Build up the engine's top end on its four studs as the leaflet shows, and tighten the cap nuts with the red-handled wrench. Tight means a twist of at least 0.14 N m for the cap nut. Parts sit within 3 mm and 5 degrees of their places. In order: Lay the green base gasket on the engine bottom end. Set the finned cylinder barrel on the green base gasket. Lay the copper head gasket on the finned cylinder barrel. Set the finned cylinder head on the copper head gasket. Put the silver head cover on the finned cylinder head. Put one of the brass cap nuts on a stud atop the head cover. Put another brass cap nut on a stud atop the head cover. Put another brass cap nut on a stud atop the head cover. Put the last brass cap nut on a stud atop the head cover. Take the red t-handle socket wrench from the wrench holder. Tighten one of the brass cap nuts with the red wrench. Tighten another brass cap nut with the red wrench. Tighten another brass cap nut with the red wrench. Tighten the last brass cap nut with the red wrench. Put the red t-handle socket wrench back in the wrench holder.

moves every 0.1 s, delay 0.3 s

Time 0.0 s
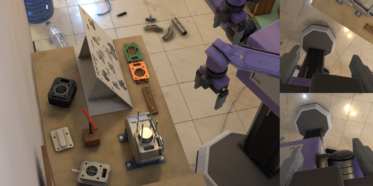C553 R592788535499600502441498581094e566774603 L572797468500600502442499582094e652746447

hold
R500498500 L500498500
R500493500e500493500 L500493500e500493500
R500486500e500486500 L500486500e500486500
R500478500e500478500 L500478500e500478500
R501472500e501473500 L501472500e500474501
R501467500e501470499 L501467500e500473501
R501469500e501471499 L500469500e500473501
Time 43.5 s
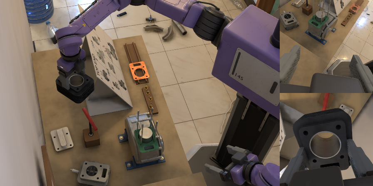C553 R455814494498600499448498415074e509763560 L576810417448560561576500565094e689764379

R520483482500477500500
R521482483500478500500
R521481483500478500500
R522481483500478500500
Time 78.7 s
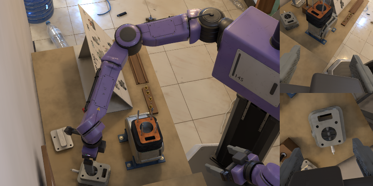C553 R474865440499600499483499401094e503782514 L576810417448560561576500565094e690765379

hold
hold
hold
R500503500
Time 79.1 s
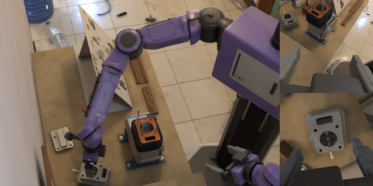C553 R474869440499600498485498401094e504785513 L576810417448560561576500565094e690765379

R500506499
R500511499
R500515498
R500520498
R500524498
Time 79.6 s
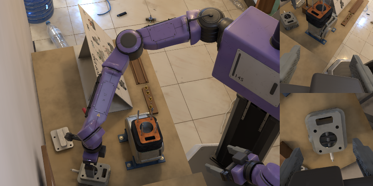C553 R474871440499600498485498401094e504785513 L576810417448560561576500565094e690765379

R501526499
R501525500500499501500
R501524500
R501521499
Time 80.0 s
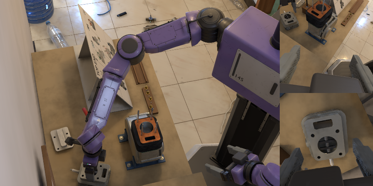C553 R474879439499600498485498401094e506789510 L576810417448560561576500565094e690765379

R500516499
R500510499
R499505500
R500502500
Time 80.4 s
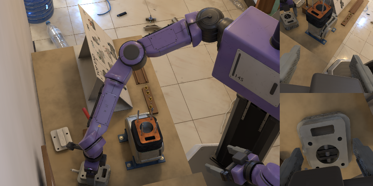C553 R474886439499600498486498401094e508793507 L576810417448560561576500565094e690765379

hold
hold
hold
R499498500
R499496501
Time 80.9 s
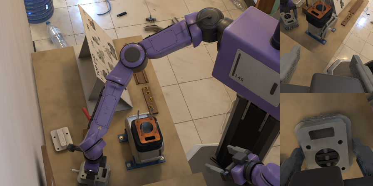C553 R474887439498600498486498401094e508794506 L576810417448560561576500565094e690765379

R499495501
hold
hold
R500500500
R500500500500500500460
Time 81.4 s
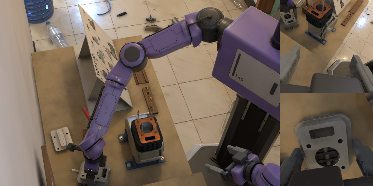C553 R474886439498600498486498401094e508794507 L576810417448560561576500565094e690765379

R500500500500500500460
R500500500500500500460
R500500500500500500490
R500500500500500500490
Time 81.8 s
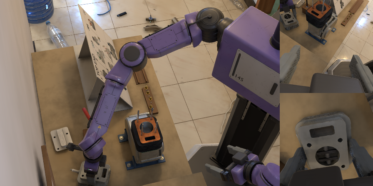C553 R474886439498600498486498401073e508794507 L576810417448560561576500565094e690765379

R500500500500500500490
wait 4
R500496499500501500500
R500491499
R500481499500502500500
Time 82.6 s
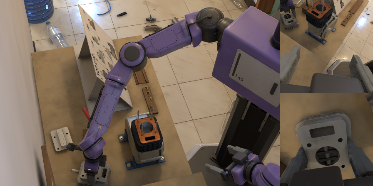C553 R474886439498600498486498401074e508794507 L577810417448560561576500565094e690765379

R500469499500503500500
R501457500500504500500
R502446500500504500500
R501442501499505500500e491476517
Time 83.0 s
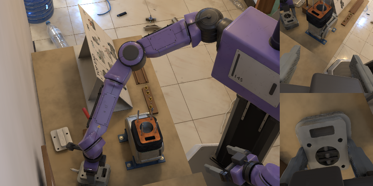C553 R473883439499600498484498401074e507791508 L576810417448560561576500565094e690765379

R500441501499505500500
R501444501499506500500
R503445501500507500500
R504445501500509500500
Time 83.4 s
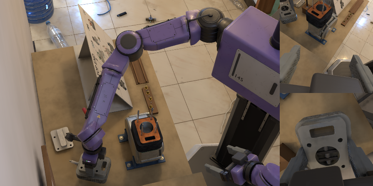C553 R474866439499600498479498402074e504783514 L576810417448560561576500565094e689765379

R505445501500511500500
R506445503500511500500
R506445505500512500500
R507445506499512500500
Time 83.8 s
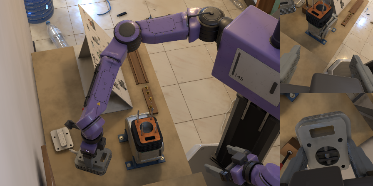C553 R474849440499600499470498405074e502776518 L576810417448560561576500565094e689765379

R508445506499512500500
R510446506499512500500
R512447506500512500500
R514449506500513500500
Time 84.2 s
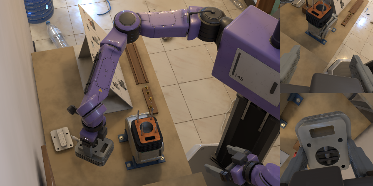C553 R476832442498600499457498410074e501768522 L576810417448560561576500565094e689765379

R516452507500514500500
R519457510500516501500
R524461513500517500500
R530466514500519500500
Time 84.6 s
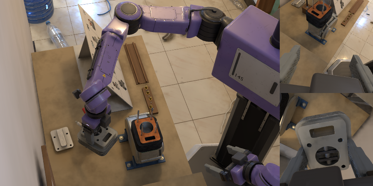C553 R480816444498600499444498417074e502762526 L576810417448560561576500565094e689765379

R535470515499520500500
R538474516500520500500
R541478518500519500500
R543483519500519500500
